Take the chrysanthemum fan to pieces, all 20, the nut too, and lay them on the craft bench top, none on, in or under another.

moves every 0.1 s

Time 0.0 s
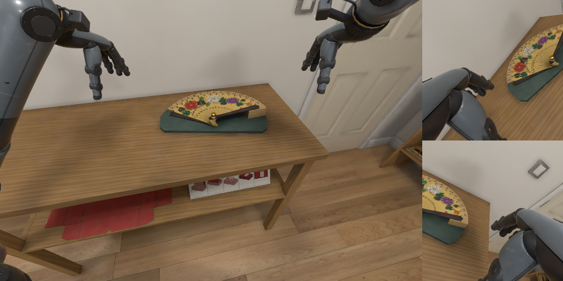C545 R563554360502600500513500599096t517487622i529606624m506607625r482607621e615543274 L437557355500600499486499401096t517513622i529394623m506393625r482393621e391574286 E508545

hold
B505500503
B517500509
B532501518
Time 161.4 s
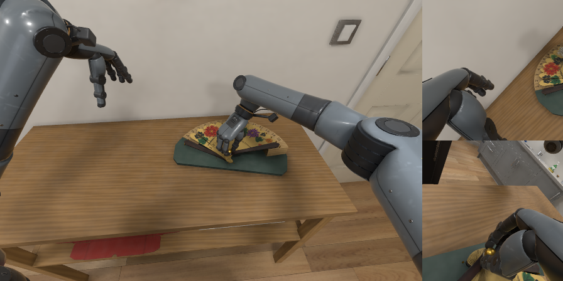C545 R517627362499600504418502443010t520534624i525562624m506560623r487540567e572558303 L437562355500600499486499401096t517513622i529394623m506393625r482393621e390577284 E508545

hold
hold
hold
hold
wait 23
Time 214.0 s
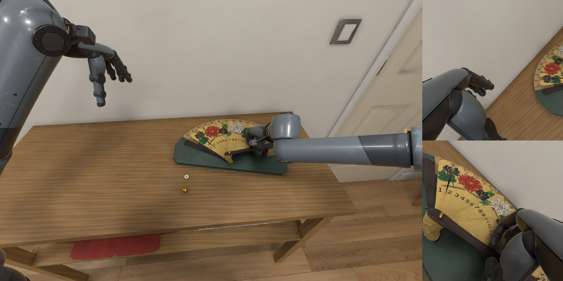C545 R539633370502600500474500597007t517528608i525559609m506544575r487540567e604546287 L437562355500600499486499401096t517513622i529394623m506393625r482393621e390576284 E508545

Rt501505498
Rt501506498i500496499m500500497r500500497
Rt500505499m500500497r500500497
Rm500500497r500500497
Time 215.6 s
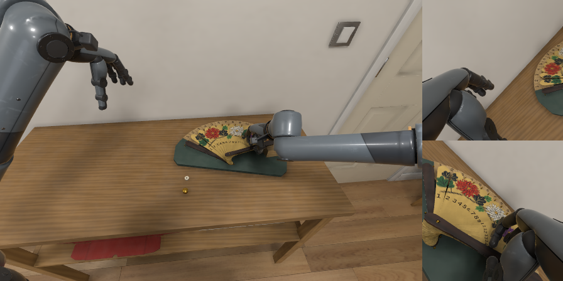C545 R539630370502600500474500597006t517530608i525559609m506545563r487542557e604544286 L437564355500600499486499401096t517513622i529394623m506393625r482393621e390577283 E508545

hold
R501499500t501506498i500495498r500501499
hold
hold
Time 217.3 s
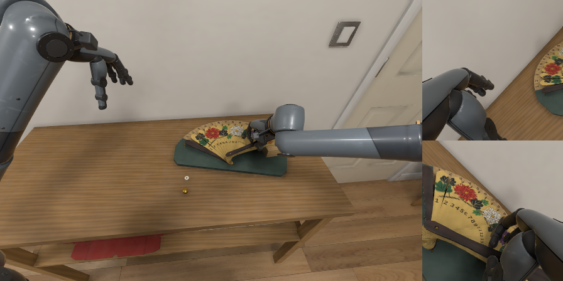C545 R539626370502600500474500596005t517531608i525559609m506545563r486543556e604542286 L437564355500600499486499401096t517513622i529394623m506393625r482393621e390577283 E508545

R499500500
R498500501
R498500501
R498499501
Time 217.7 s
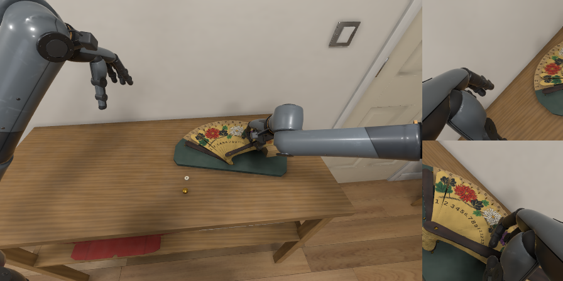C545 R538626370502600500474500596005t517531608i525559609m506545563r486543556e604542286 L437564355500600499486499401096t517513622i529394623m506393625r482393621e390577283 E508545

R498499500
hold
R499500500
hold
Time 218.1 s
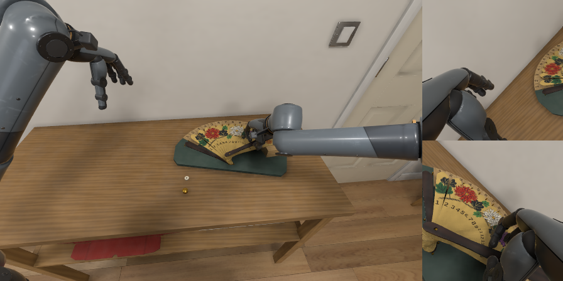C545 R537626370502600500474500596005t517531608i525559609m506545563r486543556e603542287 L437564355500600499486499401096t517513622i529394623m506393625r482393621e390577283 E508545

hold
hold
R501499499
R501497499
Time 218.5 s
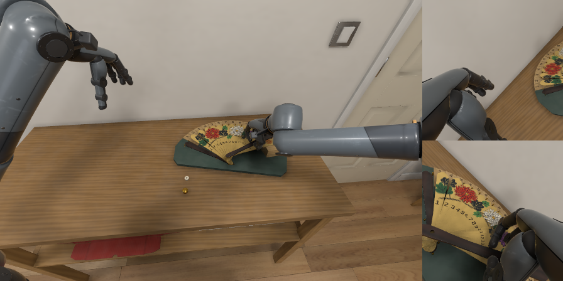C545 R537626370502600500474500596005t516531608i525559609m506545563r486543556e604542286 L437564355500600499486499401096t517513622i529394623m506393625r482393621e390577283 E508545

R500495500
R500494500
R500493500
R500493500
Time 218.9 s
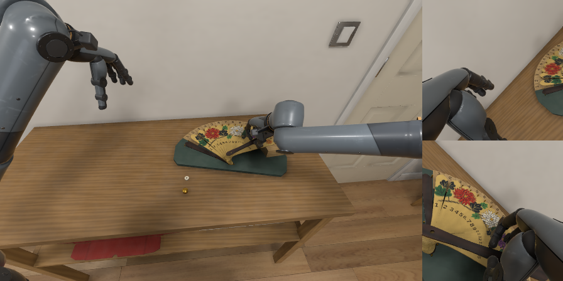C545 R537623370502600500474500596005t516531608i525559609m506545563r486543556e604541286 L437564355500600499486499401096t517513622i529394623m506393625r482393621e390577283 E508545

R500493500
R500494500
R500495500
R500496500
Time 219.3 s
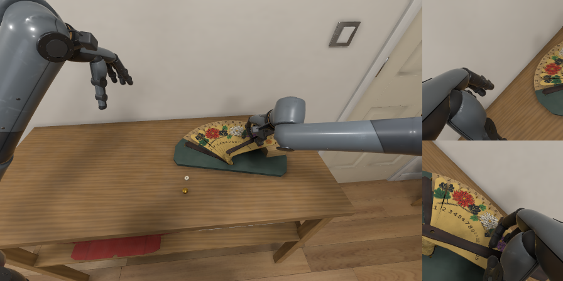C545 R537621370502600500474500596005t516531608i525559609m506545563r486543556e604539286 L437564355500600499486499401096t517513622i529394623m506393625r482393621e390577283 E508545

hold
hold
hold
R503500497500501500500
R506500493
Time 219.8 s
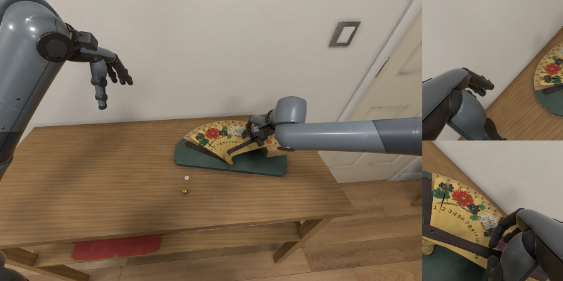C545 R538620369502600500474500597005t516531608i525559609m506545563r486543556e605539285 L437564355500600499486499401096t517513622i529394623m506393625r482393621e390577283 E508545

R511500487500502500500
R517500481500503500500e514496484
R522500476500504500500
R524500474500504500500
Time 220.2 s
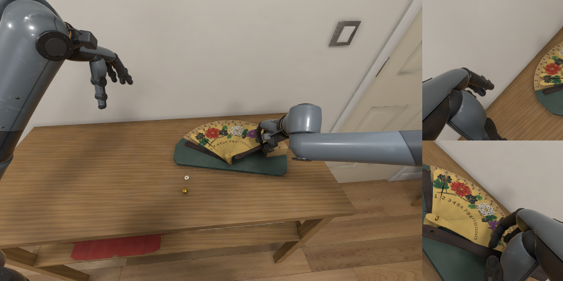C545 R546620361502600501479500598005t516531608i525559609m506545563r486543556e611537278 L437563355500600499486499401096t517513622i529394623m506393625r482393621e390577283 E508545

R525501473500505500500
R525501472499505500500
R524500472499504500500
R524501472499504500500
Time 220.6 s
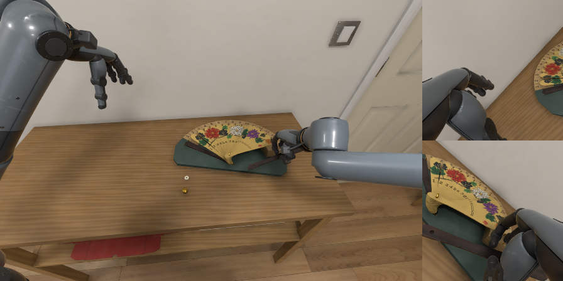C545 R557620349502600500486500599005t516531608i525559609m506545563r486543556e619537265 L437563355500600499486499401096t517513622i529394623m506393625r482393621e390577283 E508545

R523503473500504500500e512495471
R523506474500503500500
R521510477
R520515478499501500500t503505498i500495497
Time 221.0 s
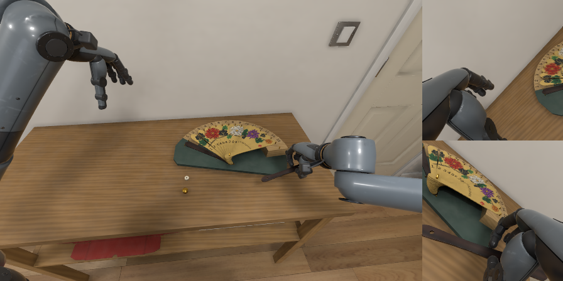C545 R567624338502600501490500599005t516531608i525559609m506545563r486543556e624536253 L437564355500600499486499401096t517513622i529394623m506393625r482393621e390577283 E508545

R518518480
R518519480
R518518480
R518518481
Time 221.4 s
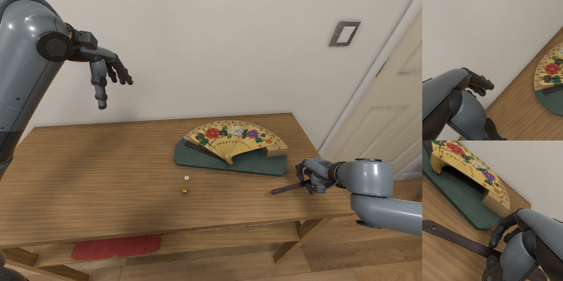C545 R575632329502600500490500600005t517530608i525559609m506545563r486543556e627538244 L437564355500600499486499401096t517513622i529394623m506393625r482393621e390577283 E508545

R517517482
R515517483
R512515486
R508513490
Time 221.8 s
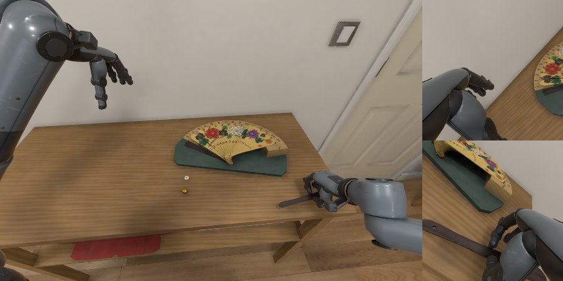C545 R581639323502600500490500600005t518530608i525559609m506545563r486543556e628539238 L437564355500600499486499401096t517513622i529394623m506393625r482393621e390577283 E508545

R504511495
R502510499
R501510500
R500509500
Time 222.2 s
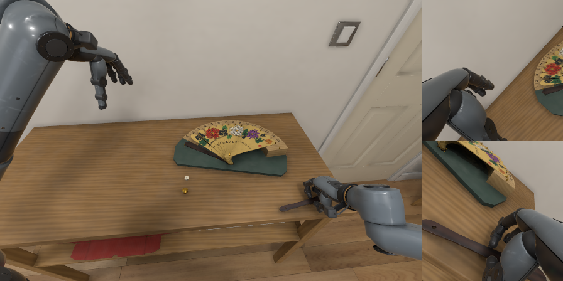C545 R582643322502600500490500599005t518530608i525559609m506545563r486543556e628541239 L437564355500600499486499401096t517513622i529394623m506393625r482393621e390577283 E508545

R500509500
R500509500
R499509499
R500507500
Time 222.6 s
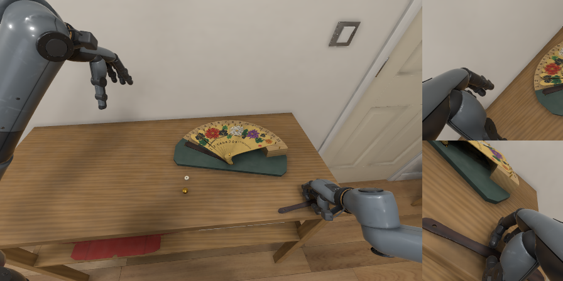C545 R582647322502600500490500600005t518530608i525559609m506545563r486543556e628544241 L437564355500600499486499401096t517513622i529394623m506393625r482393621e390577283 E508545

R500505500
hold
R500501500
hold
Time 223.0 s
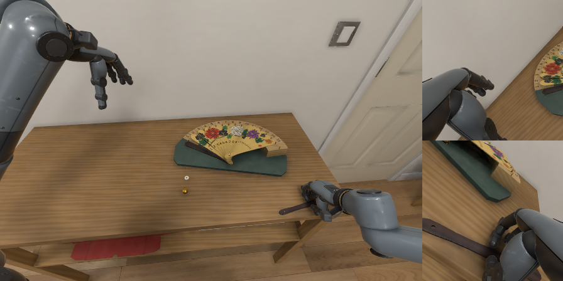C545 R582648322502600500490500600005t518530608i525559609m506545563r486543556e628544241 L437564355500600499486499401096t517513622i529394623m506393625r482393621e390577283 E508545

hold
hold
R500499500500502500500
R500499500500505500500
R500500499500508500500
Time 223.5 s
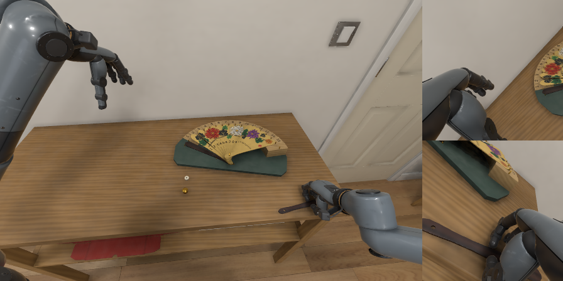C545 R582648322502600500495500600005t518530608i525559609m506545563r486543556e628545241 L437564355500600499486499401096t517513622i529394623m506393625r482393621e390577283 E508545

R500500499500510500500
R500500499500509500500e499500505
R500500500500507499500
hold
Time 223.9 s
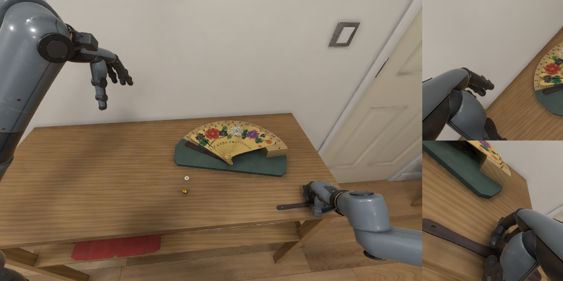C545 R582649322502600500507500600005t518530608i525559609m506545563r486543556e628545243 L437564355500600499486499401096t517513622i529394623m506393625r482393621e390577283 E508545

R500500500500501500500
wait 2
Rt500503499i500498499
Rt499500500i500499500
Rt500499500i500501500
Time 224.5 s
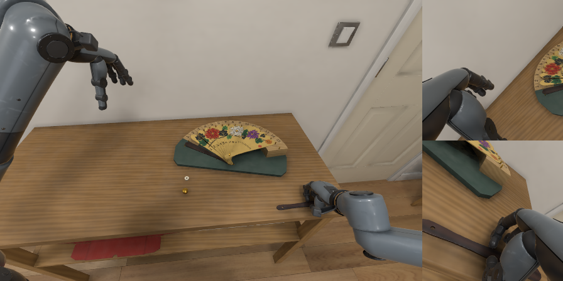C545 R582648322502600500508500600005t517530608i525559609m506545563r486543556e628546243 L437564355500600499486499401096t517513622i529394623m506393625r482393621e390577283 E508545

Rt500498500i500502500
Rt500497500i500503500
Rt500495500i500507500m500499504r500498504
Rt500497500m500500506r500497506
